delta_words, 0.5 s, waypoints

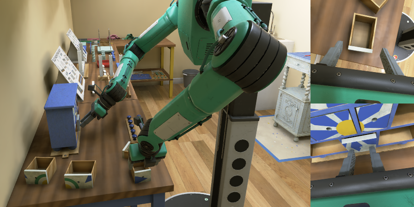R -323 558 1102, -73 66 -16, -20 1 98, 30. L -35 545 772, -16 84 53, 96 0 29, 79. Base. Camera 625, 0 39 92, 100 -1 0

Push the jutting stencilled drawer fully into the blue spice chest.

R left 12 near 2 ccw 1 L right 0 ccw 1 B500500500
